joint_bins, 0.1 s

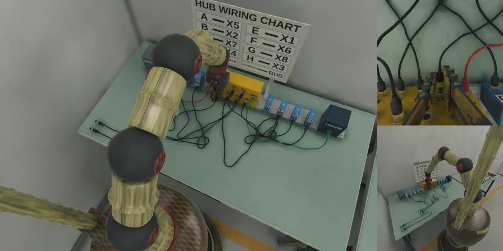R joints -4 36 32 73 0 39 4, 679 50 920, 0 0 -100, 1 100 0, 14. Torso joints 339. Base. Camera 76 -202 1923, 37 27 -89, 44 -89 -9

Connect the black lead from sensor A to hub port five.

128 129 127 127 128 129 128 15 128 128 128 128
